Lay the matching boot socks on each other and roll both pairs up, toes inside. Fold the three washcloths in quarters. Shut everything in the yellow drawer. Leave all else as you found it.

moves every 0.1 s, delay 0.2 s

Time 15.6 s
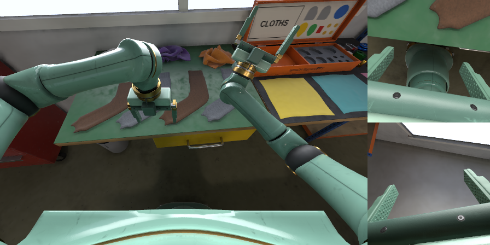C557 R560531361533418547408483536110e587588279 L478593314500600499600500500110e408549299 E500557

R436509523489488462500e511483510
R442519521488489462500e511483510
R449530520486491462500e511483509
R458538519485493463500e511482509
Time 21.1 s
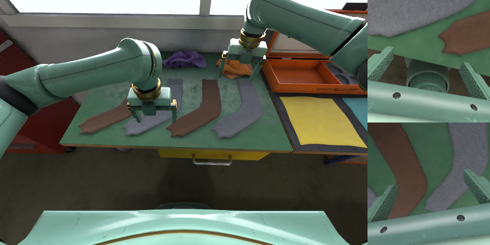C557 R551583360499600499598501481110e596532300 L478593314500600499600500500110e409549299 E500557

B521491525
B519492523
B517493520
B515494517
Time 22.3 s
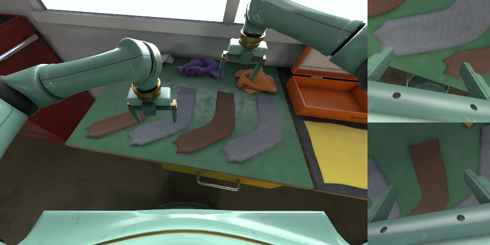C557 R551583360499600499598501481110e595532302 L478593314500600499600500500110e408549299 E500557

R500501500500500500497 L503501498500504500497
R500503500500500500491 L506502497500508500491
R500506500 L508503496500511500500
R500508500500500500494 L510504495500514500494
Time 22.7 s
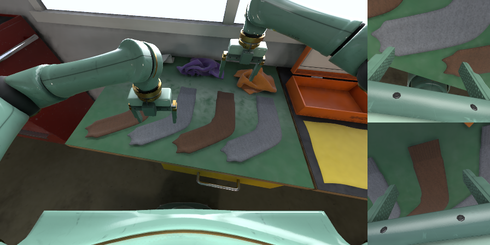C557 R551584360499600499598501481101e595532302 L479593314500600499600500496101e409549299 E500557

R499509500 L512504495500516500500
R499509500500500500494 L512504495500517500494
R500509500 L512505494500516500500e512511501
R500509500500500500494 L512505494500516500494e512511501
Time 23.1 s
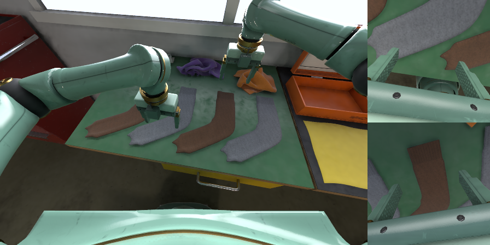C557 R551587360499600499598501481089e595534302 L483595312500600499597500476089e412551300 E500557

R500509500 L512505494500516500500e512511501
R500509501501500500494 L512504495500516500494
R500509501 L512504495500516500500
R499508500500500500494 L512504495500516499494
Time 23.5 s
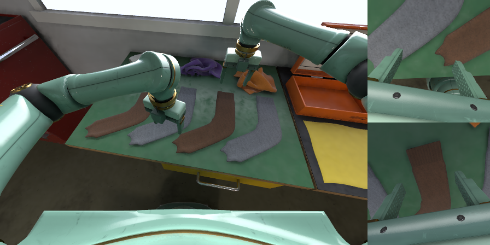C557 R551591360499600499598501481077e594536302 L488597310500600499589500454077e417555301 E500557

R499508500 L511505495500515499500
R499509501500501500494 L511505495501516500494
R500509501 L512505495501516500500e513511498
R501509501500500500494 L512505494500516500494e513512498
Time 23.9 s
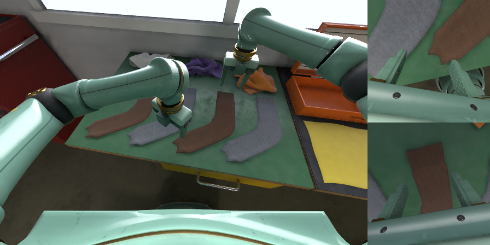C557 R551595361499600499598501481065e594538302 L493599308500600499576499435065e422559301 E500557

R500508500 L511505494500515500500e512510498
R500509500500500500494 L512504495500516500494e513509498
R500508501 L512504495500516500500
R500508501501500500497 L511504495500515500497
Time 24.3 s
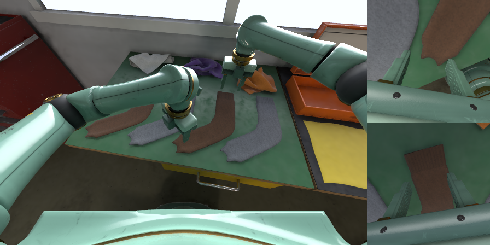C557 R551599361499600499598501481053e593540302 L498601306500600499558500419053e428563300 E500557

R499506500 L509504496500512500500
R500505500 L506502497500509500500
L503501498
L501500499
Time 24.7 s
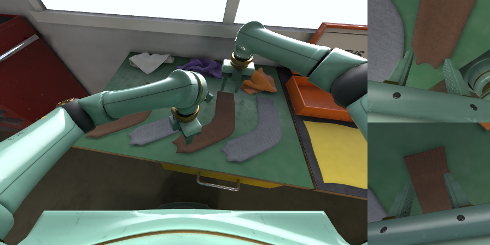C557 R551603362499600500598501481050e592542302 L502603305499600499541499409050e432566300 E500557

R499499499
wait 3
R500499500
R500499501
hold
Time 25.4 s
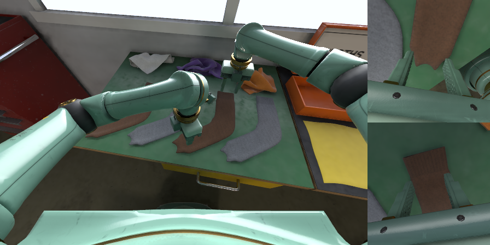C557 R551603362499600500598501481050e592543302 L503603305499600499539499408050e433567300 E500557

hold
hold
R499506499 L501506499
R498513499 L502513498501500499500
R498517500 L503516498
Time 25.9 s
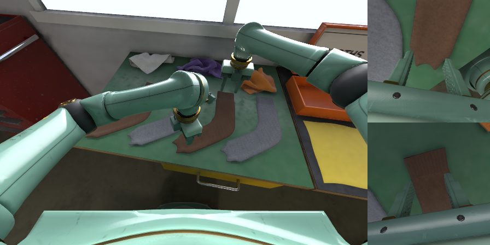C557 R551603362499600500598501481050e592543302 L503603305499600499539499408050e433567300 E500557

R499515500 L503514498e503516491
R499509499 L502509499
R499503499500500500500
hold
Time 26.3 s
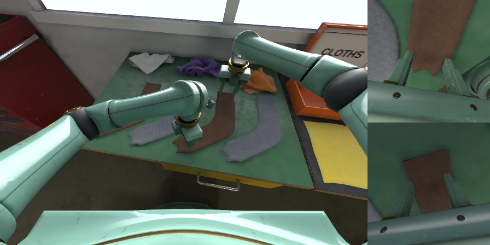C557 R550609362499600499598501481050e591546302 L504609304500600500539500408050e434572297 E500557

hold
L500500499
R500500500 L500501499
R500501500 L500502499
R500503499 L499503499
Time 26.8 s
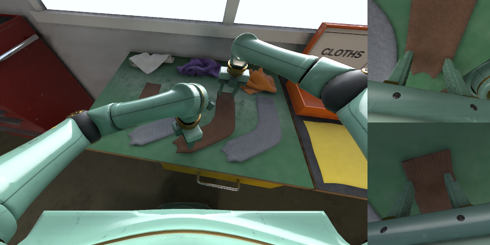C557 R550610362499600499598501481050e590547302 L504610304500600500539500408050e434573296 E500557

R500504499 L499503499
R500503499 L500503500
R500503500 L500504500
R500503500 L500504500
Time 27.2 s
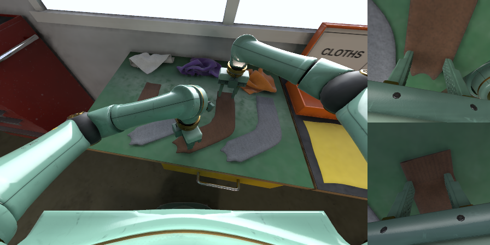C557 R550612362499600499598501481050e590547302 L504612304500600500539500408050e434574295 E500557

R500504500 L500504500
R500504500 L500504499
R501504499 L500504499
R500503499 L499504499
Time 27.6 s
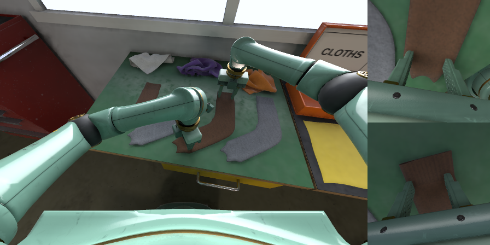C557 R550613362499600499598501481050e590548302 L504613304500600500539500408050e434576294 E500557

R500503499 L499504500
R500504500 L500504500
R500504500 L500503500
R500499499 L500500500
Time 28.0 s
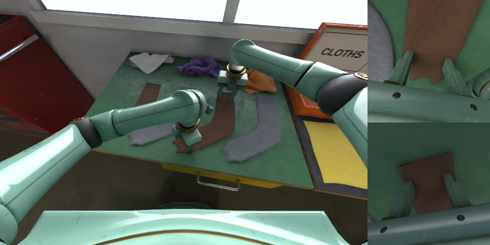C557 R550615362499600499598501481050e590549302 L504615304500600500539500408050e434577293 E500557

R500499500
hold
hold
L500500499
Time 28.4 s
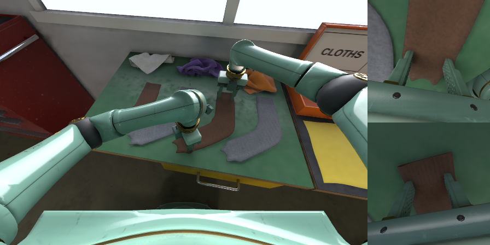C557 R550615362499600499598501481050e589549302 L504615304500600500539500408050e434577293 E500557

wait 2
R500501499 L500501500
R500502500
L500502499
R500502500500500500493 L500502500500500501493
hold
R500503499 L500502500
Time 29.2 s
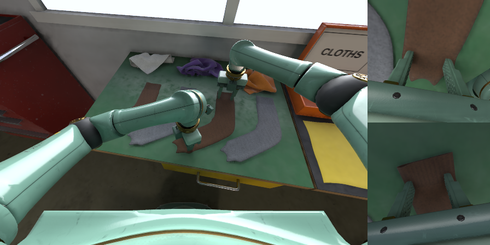C557 R550615362499600499598501481050e589549302 L504616304500600500539500408050e434577293 E500557

hold
R500503499500500500493 L500502500500500500494
hold
hold
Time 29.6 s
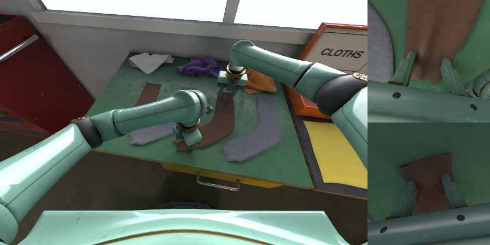C557 R550615362499600500598501481043e589549302 L504615304499600500539500408043e435577294 E500557

hold
R500502500499500500494 L500502500500500500493
R500503500
hold
hold
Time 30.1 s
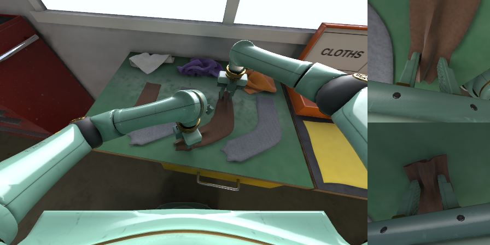C557 R550615362499600499598501481031e589549302 L504615304500600500539500408031e435577294 E500557

R500502500500500500494 L500502500500500500493
hold
R501503499
hold
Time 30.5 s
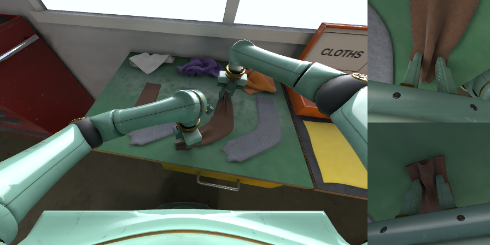C557 R550615362499600499598501481025e589549302 L504615304500600500539500408024e435577294 E500557

R500503499500500500493 L499502500500500500494
hold
hold
L500503500
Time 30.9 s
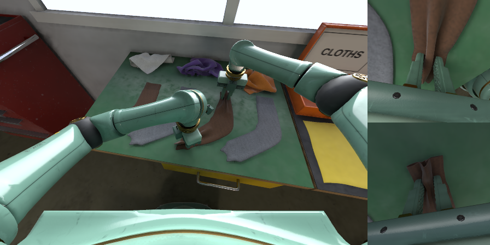C557 R550615362499600500598501481018e589549302 L504615304500600500539500408018e434577294 E500557

R501503500500500500494 L500503500500500500494
hold
L499502500
hold
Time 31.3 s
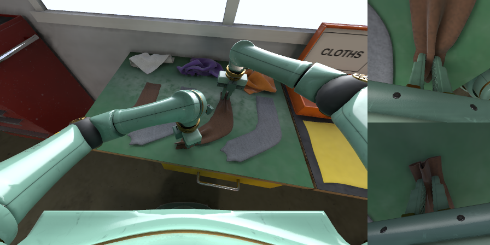C557 R550615362499600500598501481013e589549302 L504616304500600500539500408013e434577294 E500557

R500503500500500500495 L500502500500500501495
hold
L500502500500500500495
hold
hold
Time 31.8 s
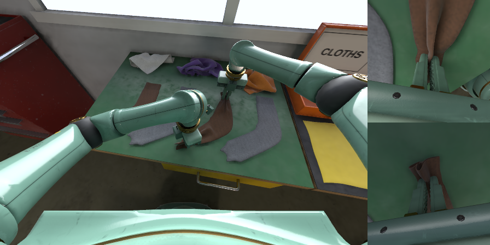C557 R550615362499600500598501481007e589549302 L504615304500600500539500408006e435577294 E500557

hold
L499503500
hold
hold
L500502500
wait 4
L499503500
hold
hold
L500502500
hold
hold
hold
L499503500
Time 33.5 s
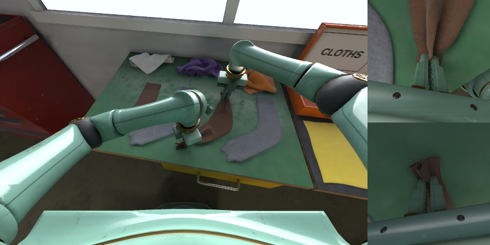C557 R550615362499600500598501481007e589549302 L504615304500600500539500408004e434577294 E500557

hold
L500502500
hold
hold
hold
L499503500
hold
hold
L500502500
hold
hold
hold
L499503500
hold
hold
L500502500
hold
hold
hold
L499503500
hold
hold
L500502500
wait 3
L499503500
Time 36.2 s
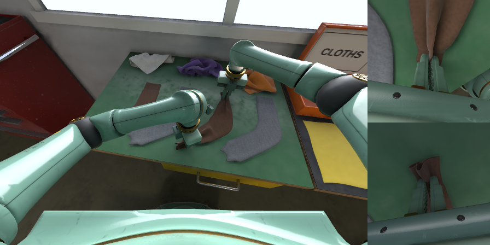C557 R550615362499600500598501481007e589549302 L504615304500600500539500408004e434577294 E500557

hold
hold
L500502500
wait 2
R501497500 L499497499
R501491500 L499491499
R500484499 L500483499
R499478498 L500477498
R499475499 L500474499
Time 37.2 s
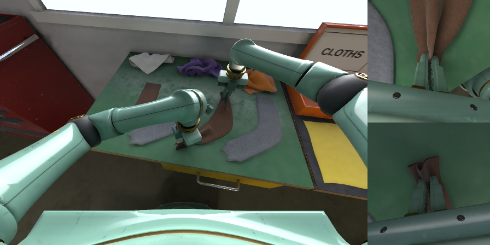C557 R550614362499600500598501481007e590549302 L504615304500600500539500408004e434575295 E500557

R499476499499501499500 L500475500e502479511
R499476500 L500476500e502480510
R499476499 L500477499e502480510
R499475499 L500476500e501478509
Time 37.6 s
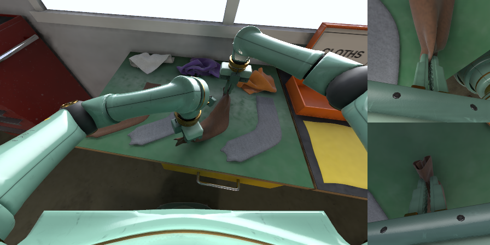C557 R550604362499600500598501480007e591544302 L504604304500600500539500408004e434567300 E500557

R500475500 L500476500499500501500e501478508
R500475501 L500475500
R500477500 L500477500
R500481499 L500482500
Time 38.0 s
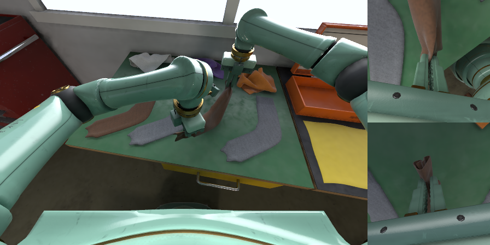C557 R550594362500600499598500480007e592538303 L504594304500600500539500408004e434558304 E500557

R500486499 L500488499
R501492499 L500494499
hold
hold
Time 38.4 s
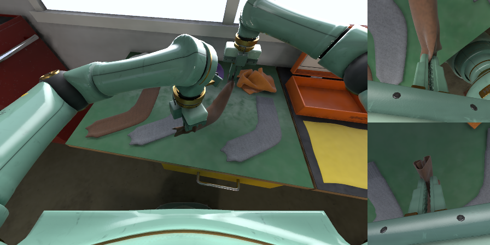C557 R550586362500600499598500480007e592534303 L504586304499600499539500408004e434550306 E500557

hold
hold
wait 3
B501504500
B503514500
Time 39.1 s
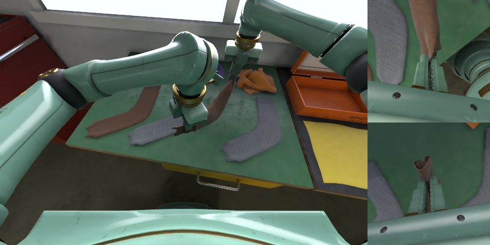C557 R550586362500600499598500480007e592533303 L504586304499600499539500408004e434550306 E500557

B505527499
B507539499
B509549499
B510556499
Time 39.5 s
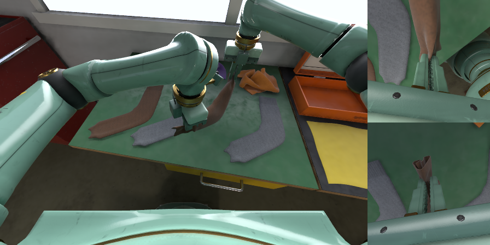C557 R550586362499600499598500480007e591533303 L503586304499600499539500408004e434549306 E500557

B511561499
B512564499
B512564499
B511561499
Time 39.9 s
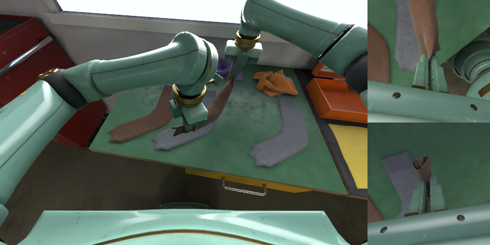C557 R550586362500600499598500480007e592533303 L504586304499600499539500408004e434550306 E500557

B510556499
B508546499
B507535500
B505523500
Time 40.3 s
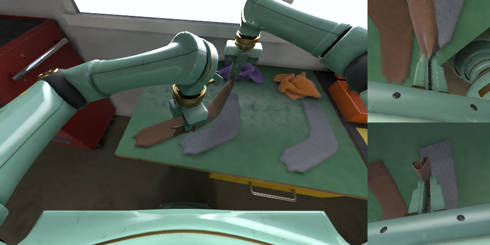C557 R550586362500600499598500480007e592533303 L504586304499600499539500408004e435550306 E500557

hold
hold
hold
hold
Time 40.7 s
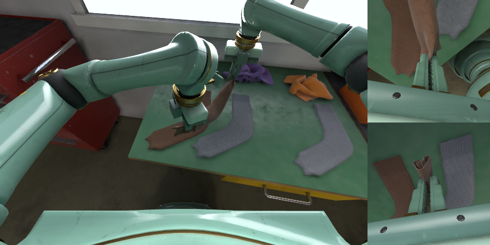C557 R550586362500600499598500480007e593533303 L504586304499600499539499408004e435550306 E500557

hold
hold
hold
hold
